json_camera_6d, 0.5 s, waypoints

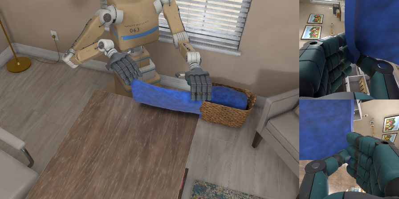R -94 -118 1558, 60 73 -33, -2 -40 -92, 0, tips 0 -11 178, 43 5 183, 14 5 183, -14 5 183, -43 5 183. L 266 -13 1498, 7 85 -53, -10 53 84, 0, tips 0 13 180, 43 -5 183, 14 -5 183, -14 -5 183, -43 -5 183. Camera 2145, 0 -68 -73
{"right": {"position": [-0.094, -0.118, 1.558], "rotation": [0.800, -0.557, 0.221, -0.023, -0.396, -0.918], "gripper": 0.000, "thumb": [0.000, -0.011, 0.178], "index": [0.043, 0.005, 0.183], "middle": [0.014, 0.005, 0.183], "ring": [-0.014, 0.005, 0.183], "little": [-0.043, 0.005, 0.183]}, "left": {"position": [0.266, -0.013, 1.498], "rotation": [-0.993, 0.010, -0.121, -0.097, 0.532, 0.841], "gripper": 0.000, "thumb": [0.000, 0.013, 0.180], "index": [0.043, -0.005, 0.183], "middle": [0.014, -0.005, 0.183], "ring": [-0.014, -0.005, 0.183], "little": [-0.043, -0.005, 0.183]}}

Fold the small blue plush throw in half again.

{"right": {"position": [-0.100, -0.116, 1.537], "rotation": [0.807, -0.555, 0.205, -0.041, -0.398, -0.916], "gripper": 0.000, "thumb": [0.000, 0.010, 0.168], "index": [0.043, -0.005, 0.179], "middle": [0.014, -0.005, 0.179], "ring": [-0.014, -0.005, 0.179], "little": [-0.043, -0.005, 0.179]}, "left": {"position": [0.261, -0.011, 1.478], "rotation": [-0.990, 0.028, -0.140, -0.102, 0.546, 0.832], "gripper": 0.000, "thumb": [0.000, -0.011, 0.167], "index": [0.043, 0.005, 0.178], "middle": [0.014, 0.005, 0.178], "ring": [-0.014, 0.005, 0.178], "little": [-0.043, 0.005, 0.178]}}
